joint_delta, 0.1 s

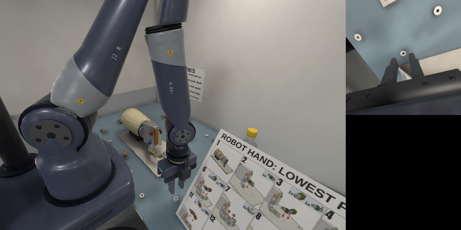R joints 30 42 127 1 10 -113, 283 -126 63, 1 0 -100, 99 -14 0, 27. Torso joints 577. Base. Camera 37 -369 500, 60 66 -46, 75 -66 3

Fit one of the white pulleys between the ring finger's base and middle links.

R505513499479485488500 B500500500
